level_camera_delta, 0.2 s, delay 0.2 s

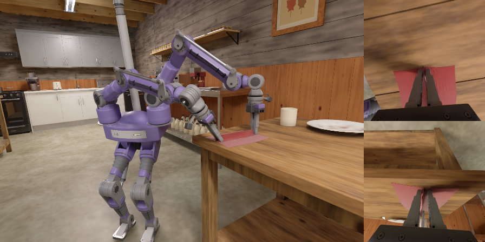R 152 255 811, 52 81 26, -45 0 89, 15. L 342 257 906, 0 100 0, 45 0 -89, 8. Camera 1021, -1 21 98, 100 4 0

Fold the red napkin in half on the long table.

R501503500500500500490 L501503499500500500497
